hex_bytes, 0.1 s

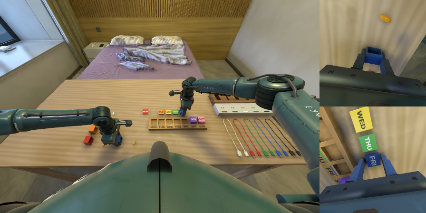R 147 529 437, -1 100 0, 0 0 100, 46. L -218 531 240, 0 100 0, 0 0 -100, 35. Base. Head 0 48. Camera 550, 0 74 67, 100 0 0

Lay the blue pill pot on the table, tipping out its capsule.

7FD7ED7378008008008C4800800800800800800FF6800800800800800
